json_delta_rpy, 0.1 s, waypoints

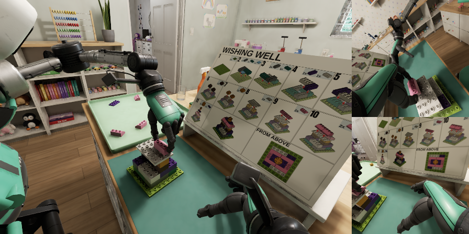R 463 -292 64, 0 70 -72, 100 0 0, 96, tips 15 -12 123, 21 106 124, 4 106 125, -13 107 122, -28 104 102. L 444 -116 120, -2 0 -100, 3 100 -1, 27, tips 14 -18 124, 15 -75 125, 6 -45 63, -10 -43 56, -22 -42 50. Camera 222 -382 393, 63 62 -48, 72 -70 4

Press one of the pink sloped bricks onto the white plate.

{"right": {"rotation": {"roll": -0.7, "pitch": -0.1, "yaw": 0.1}}, "left": {"position": {"x": -0.7, "y": -1.9, "z": -3.6}, "rotation": {"roll": -0.4, "pitch": -0.2, "yaw": 0.1}, "grip": 0.12, "thumb": {"thumb_x": 1.8, "thumb_y": -14.7, "thumb_z": -2.9}, "index": {"index_x": 1.5, "index_y": 14.2, "index_z": -2.8}, "middle": {"middle_x": 0.0, "middle_y": 0.7, "middle_z": -0.1}, "ring": {"ring_x": -0.1, "ring_y": -0.2, "ring_z": -0.1}, "little": {"little_x": 0.8, "little_y": 1.0, "little_z": 0.7}}}
